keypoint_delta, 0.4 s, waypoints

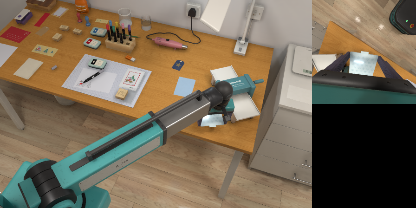R 240 1177 790, -2 99 13, -100 -1 -8, 109. Camera 2036, -1 80 61, 100 2 0

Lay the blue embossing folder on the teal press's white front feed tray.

R598501472483499516510500478
